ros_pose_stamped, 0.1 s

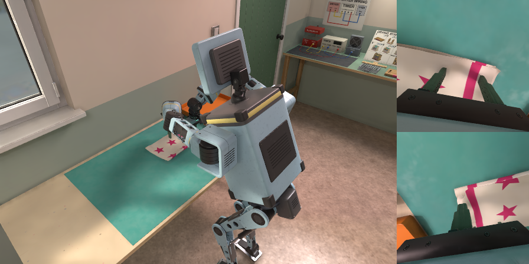R 489 -85 58, 7 0 -100, 1 100 0, 0. L 612 -28 19, 4 0 -100, -1 -100 0, 75. Base. Camera -518 945 1091, 56 -59 -58, -74 -67 -2
right_pose: {position: {x: 0.4889, y: -0.0855, z: 0.0582}, orientation: {x: 0.007, y: 0.999, z: 0.001, w: 0.035}}
right_gripper: {position: 0.0000}
left_pose: {position: {x: 0.6122, y: -0.0282, z: 0.0187}, orientation: {x: 1.000, y: -0.003, z: 0.019, w: 0.001}}
left_gripper: {position: 0.0752}
base: {forward: 0.0000, left: 0.0000, turn_left: 0.000}

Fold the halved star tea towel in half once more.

right_pose: {position: {x: 0.4889, y: -0.0855, z: 0.0502}, orientation: {x: 0.007, y: 0.999, z: 0.002, w: 0.035}}
right_gripper: {position: 0.0010}
left_pose: {position: {x: 0.6121, y: -0.0277, z: 0.0167}, orientation: {x: 1.000, y: -0.003, z: 0.019, w: -0.001}}
left_gripper: {position: 0.0751}
base: {forward: 0.0000, left: 0.0002, turn_left: 0.000}
